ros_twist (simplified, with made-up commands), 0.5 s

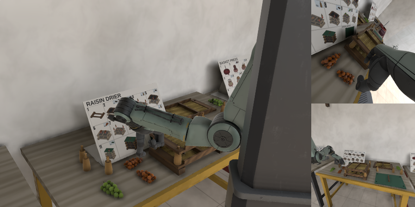R 312 373 127, -6 -7 -100, 83 -56 -1, 32, tips 21 21 133, 21 92 135, 7 52 90, -13 49 79. Base. Camera -660 245 782, 91 10 -41, 11 -99 1

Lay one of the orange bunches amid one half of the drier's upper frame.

twist: {linear: {x: -0.020, y: 0.012, z: -0.137}, angular: {x: 0.00, y: 0.01, z: 0.02}}
gripper: {position: 0.032}
thumb: {thumb_x: 0.000, thumb_y: 0.000, thumb_z: 0.000}
index: {index_x: 0.000, index_y: 0.000, index_z: 0.000}
middle: {middle_x: 0.000, middle_y: 0.000, middle_z: 0.000}
ring: {ring_x: 0.000, ring_y: 0.000, ring_z: 0.000}
cmd_vel: {linear: {x: 0.000, y: 0.000}, angular: {z: 0.000}}
